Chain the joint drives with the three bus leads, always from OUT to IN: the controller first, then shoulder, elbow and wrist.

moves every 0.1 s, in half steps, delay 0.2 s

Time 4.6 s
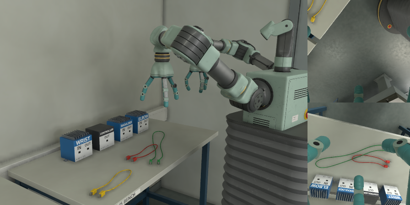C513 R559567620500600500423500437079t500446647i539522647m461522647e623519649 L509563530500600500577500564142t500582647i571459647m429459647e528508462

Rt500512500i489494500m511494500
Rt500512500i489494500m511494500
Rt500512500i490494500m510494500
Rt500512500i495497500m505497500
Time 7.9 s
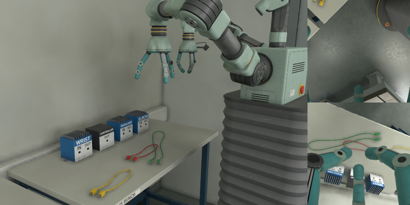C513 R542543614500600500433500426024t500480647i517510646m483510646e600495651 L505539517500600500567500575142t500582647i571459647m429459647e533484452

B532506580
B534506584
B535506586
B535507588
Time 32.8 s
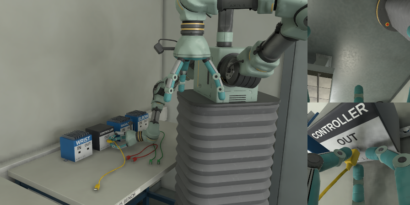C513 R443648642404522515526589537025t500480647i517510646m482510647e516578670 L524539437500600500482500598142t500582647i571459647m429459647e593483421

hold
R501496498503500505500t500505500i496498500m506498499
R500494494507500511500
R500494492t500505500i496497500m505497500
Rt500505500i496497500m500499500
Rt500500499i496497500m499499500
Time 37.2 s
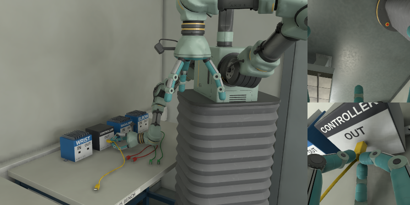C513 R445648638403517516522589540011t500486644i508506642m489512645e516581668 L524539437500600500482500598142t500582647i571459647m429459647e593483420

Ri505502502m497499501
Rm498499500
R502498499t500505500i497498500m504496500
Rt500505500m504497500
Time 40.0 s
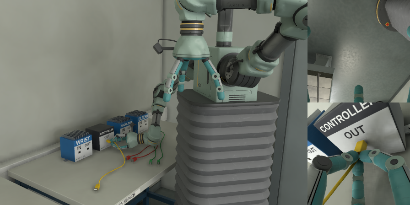C513 R445648638403517517523589540004t500491646i509505646m491504646e516581668 L524539438500600500482500598142t500582647i571459647m429459647e592483421

R503498497t500505497i495497497m507497496
R501498498t500500498i499499499m503500498
Rt500493499i505503500m496504499
R506498498t500490500i508505501m493506500
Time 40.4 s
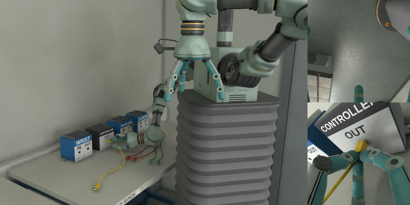C513 R445648638403517516522589540004t500490647i509505646m490504646e516581667 L524539437500600500482500598142t500582647i571459647m429459647e593483421

R521496501t500491501i508505502m492505501e501496504
R539494508t500495501i505503501m495503501e509494510
R557490512t500499500
R572486516
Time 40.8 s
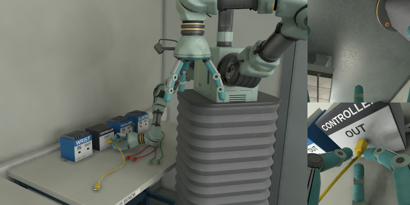C513 R446648638403517516522589540022t500480647i516509647m484509646e517581668 L524539437500600500482500598142t500582647i571459647m429459647e593483420

R586480519
R594468519502498501500
R585442511510490506500
R569416496521480509500
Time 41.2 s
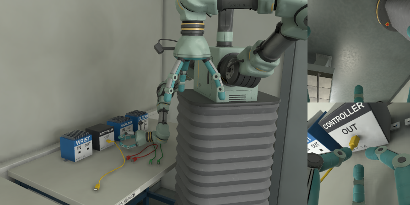C513 R459646640403517516523589540024t500480647i517510647m483510647e521580672 L524539437500600500482500598142t500582647i571459647m429459647e593483420

R537412461534468512500
R509424421545458515500e500476515
R486450390550452516500e481500492
R474468377552450517500e468510481
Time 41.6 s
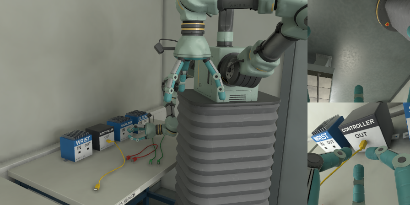C513 R469633638401512506513583554024t500480647i517510647m483510647e528573679 L524539437500600500482500598142t500582647i571459647m429459647e592483420

R473484373552450517500e464516474
R471490371552450517500
R471496371552450517500
R471500371552450516500
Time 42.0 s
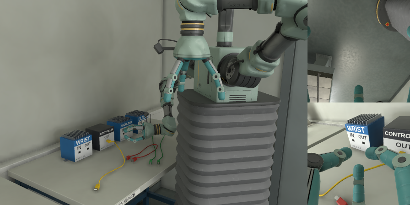C513 R465628616402505479487563577024t500480647i517510647m483510647e524574677 L524539437500600500482500598142t500582647i571459647m429459647e592483421

R469502372552450516500
R469504372552450516500
R469508372552450516500e430494454
R469510372551450514500e422488448
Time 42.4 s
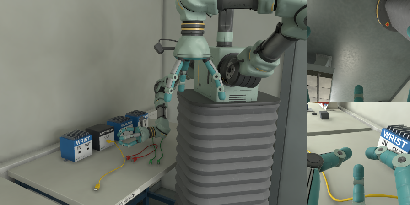C513 R460628593412506454458535584024t500480647i517510647m483510647e517576672 L524539437500600500482500598142t500582647i571459647m429459647e592483421

R467512374551450514500e418482441
R467516374551450514500e416480433
R467520374552450516500e414476423
R470526376552450516500e410474410
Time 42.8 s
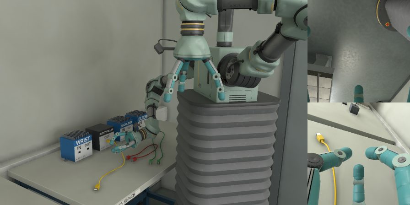C513 R454631571427516433433506574024t500480647i517510647m483510647e505575663 L524539437500600500482500598142t500582647i571459647m429459647e592483421

R471530381553450515500
R472536394553450515500
R478540415553452515500
R484540440552452516500
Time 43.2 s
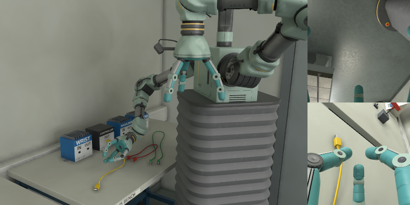C513 R449637549447533422415479549024t500480647i517510647m483510647e490571649 L524539437500600500482500598142t500582647i571459647m429459647e593483421

R491534465545458513500
R494526483538466511500
R498516494524478506500
hold
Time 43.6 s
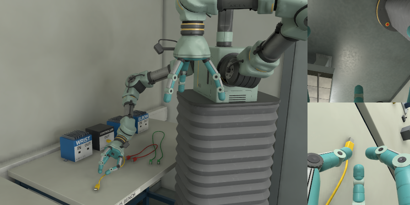C513 R447644539464551422409461516024t500480647i517510647m483510647e479564634 L524539437500600500482500598142t500582647i571459647m429459647e593483421

hold
hold
hold
hold
R503496503
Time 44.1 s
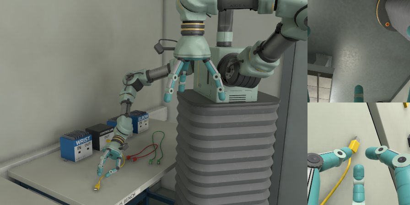C513 R447646538469557424409459506024t500480647i517510647m483510647e476560629 L524539437500600500482500598142t500582647i571459647m429459647e593483421

R503494503
hold
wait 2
R495504489
R488512476
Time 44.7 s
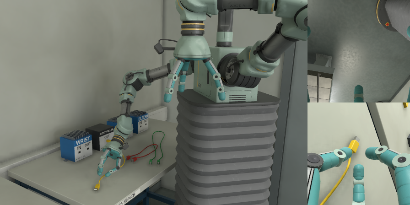C513 R447646538469557424409459506024t500480647i517510647m483510647e476559629 L524539437500600500482500598142t500582647i571459647m429459647e593483421

R483524465
R482530463498500501500
R486532471
R493528479
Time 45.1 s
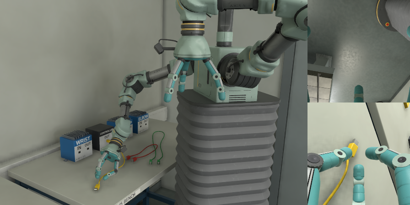C513 R444648534469557424409459506024t500480647i517510647m483510647e476562626 L524539437500600500482500598142t500582647i571459647m429459647e593483421

R496522491
R499516496
R502508499498502501500
hold
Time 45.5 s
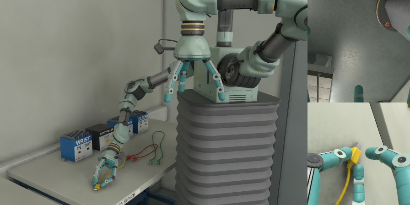C513 R443654530469556423409459507024t500480647i517510647m483510647e478570623 L524539437500600500482500598142t500582647i571459647m429459647e593483421

hold
R502496501
hold
Rt500504500i496498500m503498500
R502498501m504497500
Rt500505500i495497500m504497500
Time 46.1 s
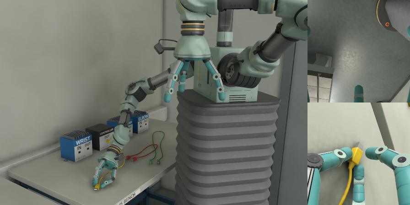C513 R442655530468556423409459508024t500480646i517510647m483510647e479572623 L524539437500600500482500598142t500582647i571459647m429459647e593483421

R502500501t500499500i495497500m500500499
Ri495497500
R502500501t500502499i499499499m502498499
Rt500511495i489493492m514491493
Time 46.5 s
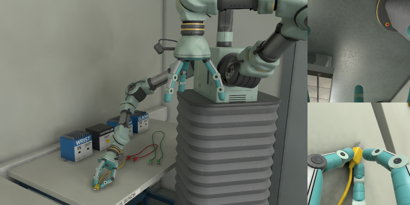C513 R442655530468556423409459508017t500483647i512507647m485509647e480573623 L524539437500600500482500598142t500582647i571459647m429459647e593483421

Rt500519491i480488485m524486486
Rt500520489i480488484m525484483
R502496501t500517491i488493491m520485486
R502496501t500519490i485492489m521482484
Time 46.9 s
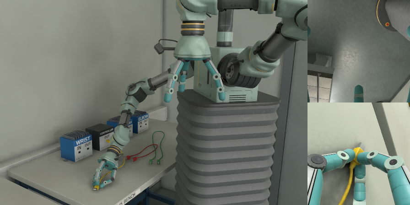C513 R442655530468556423409459508007t500486646i504502642m488510646e480573623 L524539437500600500482500598142t500582647i571459647m429459647e593483421

R502496501t500521488i483491487m523480481
R502494501t500523486i481489485m526479478
R502492501m526478478
R503488503
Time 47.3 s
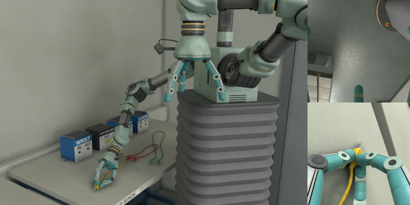C513 R442655530468556423409459508006t500486646i503502641m489510646e480573623 L524539437500600500482500598142t500582647i571459647m429459647e593483421

R504476507m525478478
R506462515
R512448538491508498500i484491487m525478478
R523442564480518495500
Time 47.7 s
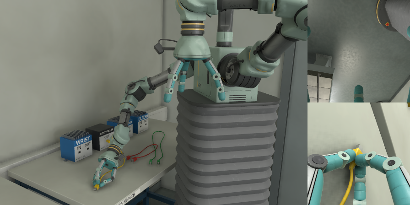C513 R443654531469556423409459507004t500486646i502501641m489509646e479571623 L524539437500600500482500598142t500582647i571459647m429459647e593483421

R533444595466530490500
R540450614455536487500m525477478e578532643
R541460628451540486500e596542640
R543468633448542484500e601538625
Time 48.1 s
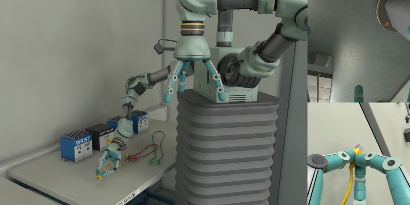C513 R445645539463550422409463519004t500486646i502501641m489509646e480566634 L524539437500600500482500598142t500582647i571459647m429459647e593483421

R543474634447544485500t500524485m524476477e598530607
R543480634447544485500e593524587
R542486632447544487500e587518574
R540488632449544486500e580514562
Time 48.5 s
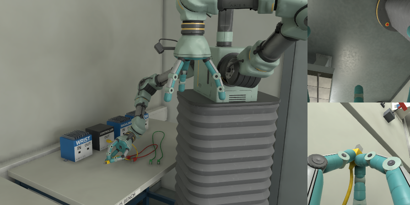C513 R451639561447531421415480549004t500486646i502501641m489509646e496572657 L524538437500600500482500598142t500582647i571459647m429459647e593483421

R541492634449544486500e573512551
R541494634448544484500i485492488m524475477
R539496635447544485500
R537498633447544487500
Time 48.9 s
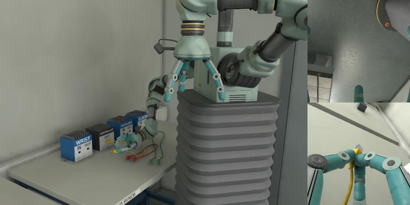C513 R458636584430514430430505572004t500486646i502501641m489509646e510574669 L524539437500600500482500598142t500582647i571459647m429459647e593483420

R537502633449544486500
R535502634451544486500
R532504632451544486500i486492489
R530506633449544486500e533500516
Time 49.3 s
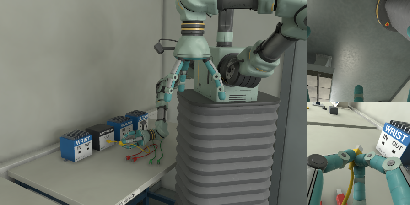C513 R463636607415503448452535581004t500486646i502501641m488509646e521575675 L524539437500600500482500598142t500582647i571459647m429459647e592483421

R528510631449544486500
R526512632448544484500i487493490m524474477
R522516633450544484500
R519520629450544484500t500524486i482490485m528482478
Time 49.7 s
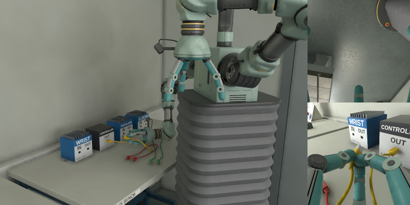C513 R468637630404499471477562575004t500486646i502501641m488509646e528575678 L524539437500600500482500598142t500582647i571459647m429459647e592483421

R511524623451544486500
R502526613453544485500
R495528592457538486500
R489530571464532489500e486498495
